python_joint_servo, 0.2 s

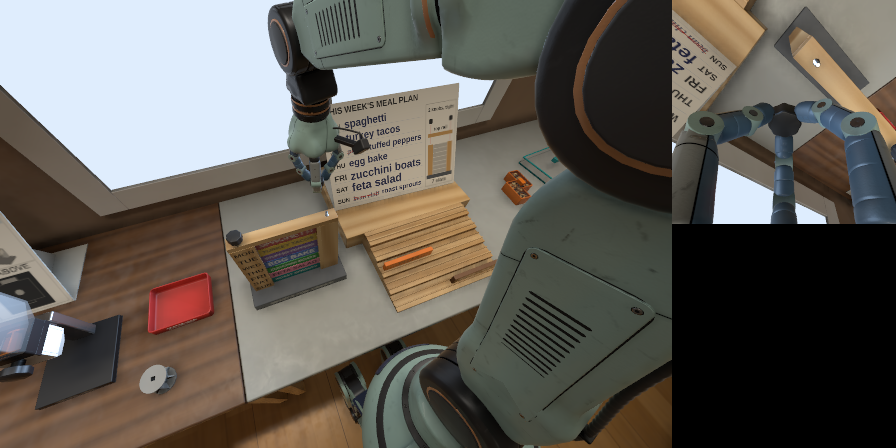R joints -7 0 104 -1 67 -89, 399 48 313, 1 0 -100, -12 99 0, 23, tips 0 -19 145, 17 10 146, -17 10 146. Torso joints 255. Base. Camera 39 179 692, 52 -25 -82, -43 -90 0
arm.servo_j([-0.126, 0.003, 1.809, -0.023, 1.165, -1.560])
arm.gripper.move(0.023)
arm.move_thumb(0.000, -0.019, 0.145)
arm.move_index(0.017, 0.010, 0.146)
arm.move_middle(-0.017, 0.010, 0.146)
torso.move(0.255)
base.move(0.000, 0.000, 0.000)

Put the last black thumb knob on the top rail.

arm.servo_j([-0.130, -0.043, 1.871, -0.020, 1.153, -1.718])
arm.gripper.move(0.008)
arm.move_thumb(0.000, -0.004, 0.138)
arm.move_index(-0.002, -0.002, 0.135)
arm.move_middle(0.001, 0.001, 0.136)
